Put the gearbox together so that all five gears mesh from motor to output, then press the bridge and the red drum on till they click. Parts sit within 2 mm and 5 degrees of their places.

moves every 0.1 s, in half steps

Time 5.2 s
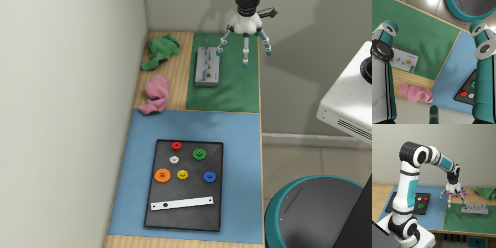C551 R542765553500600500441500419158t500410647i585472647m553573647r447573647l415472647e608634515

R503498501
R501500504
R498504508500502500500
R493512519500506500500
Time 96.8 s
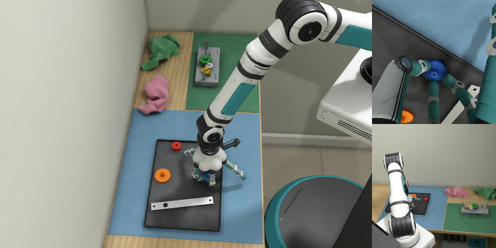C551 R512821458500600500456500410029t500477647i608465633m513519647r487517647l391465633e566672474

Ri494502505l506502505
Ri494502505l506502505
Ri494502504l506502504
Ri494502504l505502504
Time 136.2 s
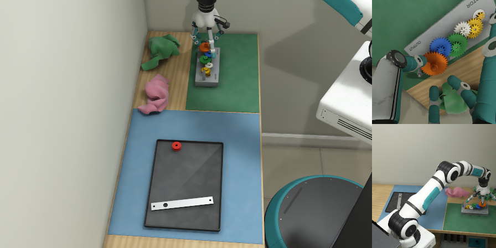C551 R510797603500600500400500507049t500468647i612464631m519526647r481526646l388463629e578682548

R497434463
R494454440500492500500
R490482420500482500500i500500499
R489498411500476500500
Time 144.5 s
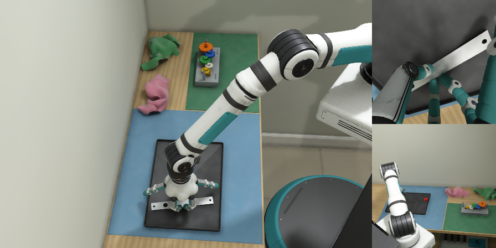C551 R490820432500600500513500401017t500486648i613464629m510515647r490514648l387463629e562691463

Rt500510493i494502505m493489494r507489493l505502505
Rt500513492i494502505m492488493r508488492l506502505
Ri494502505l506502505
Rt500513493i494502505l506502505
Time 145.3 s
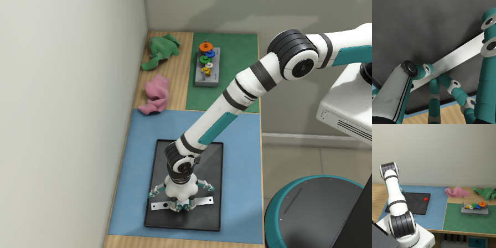C551 R490820432500600500513500401016t500486647i598468640m509514647r491514648l401468640e562691463

Ri493502504l507502504
Ri494502504l507502504
Ri494502503l506502503
hold
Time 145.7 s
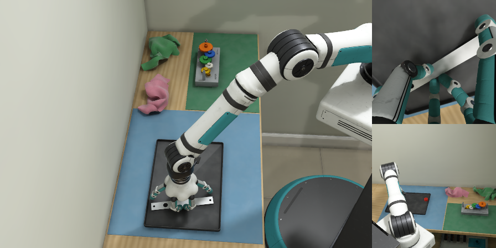C551 R490820432500600500513500401016t500486647i590471645m509514647r491514648l409471644e562691463

Ri497501501l504501501
hold
R503498501
hold
R503496501
R503492501
R501490502
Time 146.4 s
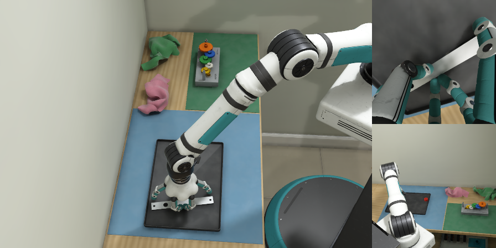C551 R490820432500600500513500401014t500485647i589471645m507514647r493513647l411471645e562691463

R501488502
R503488501
R502486499
R502486499
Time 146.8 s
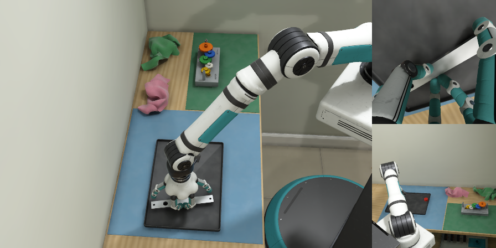C551 R490819433500600500513500401014t500485647i589471645m507513647r493513647l411471645e563689463

hold
hold
hold
R503490501
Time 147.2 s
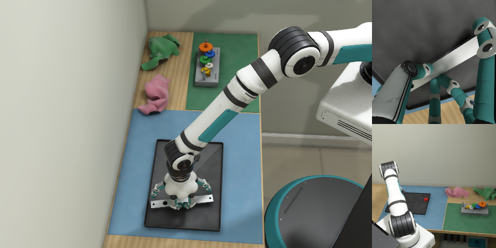C551 R490817432500600500513500401014t500485647i589471645m507513647r493513647l411471645e563689463

R504482502
R503468501
R503456501
R503440501
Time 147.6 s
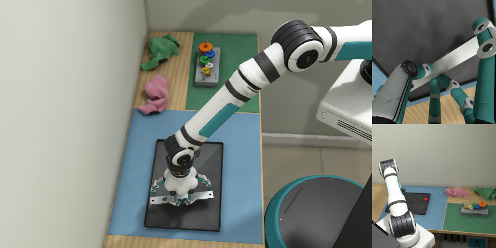C551 R490810433500600500513500401014t500485647i589471645m507513647r493513647l411471645e564685463

R502430503500502500500
R504428517500508500500
R506434532500516500500
R509448547500522500500
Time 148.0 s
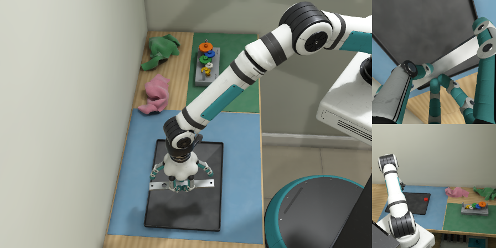C551 R490798436499600500506500400014t500485647i589471645m507513647r493513647l411471645e568674467

R509464557499524498500
R510480566501524497500
R510490570502524499500
R510494570500522500500
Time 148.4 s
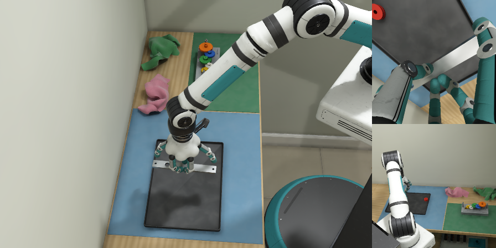C551 R492793449500600500488500401014t500485647i589471645m507513647r493513647l411471645e569667473

R513494571500522500500
R513496571502524499500
R513496571502524499500
R512498569501524502500
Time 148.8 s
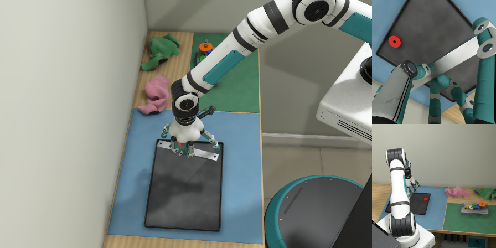C551 R494792466500600500469500405014t500485647i589471645m507513647r493513647l411471645e570663481

R511498567501522502500
R509498568500522500500
R509498571500524500500
R509498571500524500500
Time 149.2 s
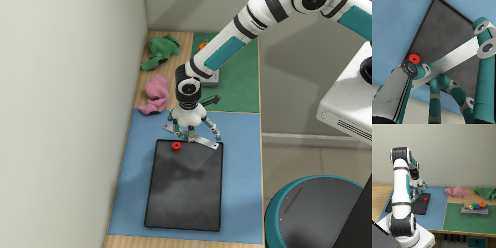C551 R496793480500600500455500411014t500485647i589471645m507513647r493513647l411471645e571660488

R507496569502522499500
R509494571502524499500
R511494572500524500500
R511494572500524500500
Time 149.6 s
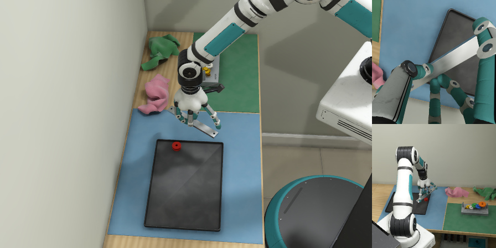C551 R498792497500600500438500422014t500485647i589471645m507513647r493513647l411471645e571659495

R510496573500522500500
R510496573501522502500
R511496572501524502500
R510494570502524499500
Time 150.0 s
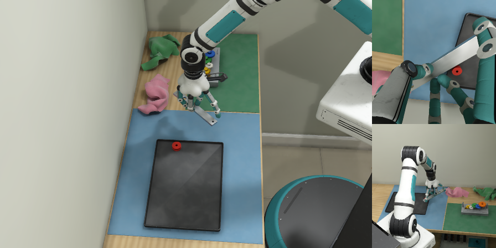C551 R499792512500600500425500434014t500485647i589471645m507513647r493513647l411471645e573658503

R509492568502524499500
R509492568500522500500
R512494569500522500500
R510494570500524500500
